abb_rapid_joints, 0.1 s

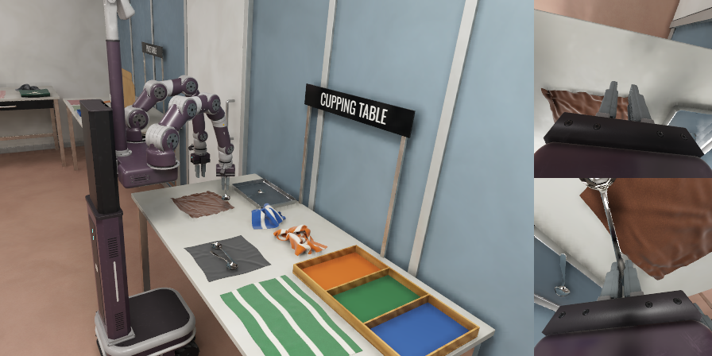R joints -26 49 29 79 13 17 -51, 454 16 74, 6 11 -99, -90 44 -1, 11. L joints 3 41 29 102 0 8 -93, 398 205 83, 0 0 -100, 100 -1 0, 22. Torso joints 805. Base. Camera -451 -1715 885, 52 77 -36, 84 -54 6
T_ROB_R: MoveAbsJ [-25.6,48.8,29.3,79.1,13.5,17.3,-51.3], vmax, fine, tool0;
T_ROB_R: g_MoveTo 10.6;
T_ROB_L: MoveAbsJ [2.7,40.8,29.2,101.9,-0.1,8.0,-93.4], vmax, fine, tool0;
T_ROB_L: g_MoveTo 21.9;
Set_torso [805.4];
Set_base [0.0,0.0,0.0];

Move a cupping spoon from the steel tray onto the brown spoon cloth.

T_ROB_R: MoveAbsJ [-28.5,46.9,32.0,81.0,15.4,15.8,-58.4], vmax, fine, tool0;
T_ROB_R: g_MoveTo 0.0;
Set_base [0.2,0.0,0.0];
